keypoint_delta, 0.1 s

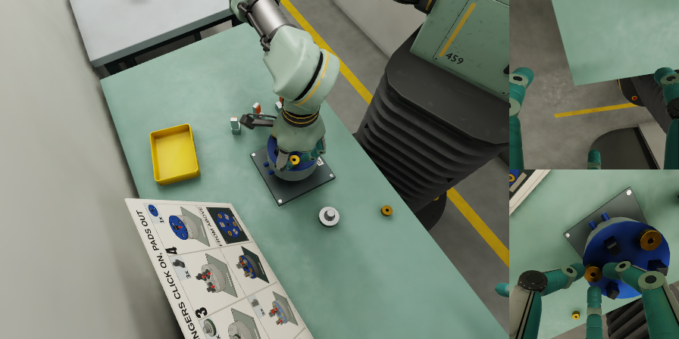R 49 550 292, 0 100 0, 60 0 80, 25, tips 0 -20 147, 18 10 147, -18 10 147. L 386 472 -29, 0 100 0, -73 0 69, 142, tips 0 82 147, 71 -41 147, -71 -41 147. Base. Camera 689, -6 90 43, 100 6 0

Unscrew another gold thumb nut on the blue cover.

R500500500480500522520500478t500500500i500500500m500500500 B500500500
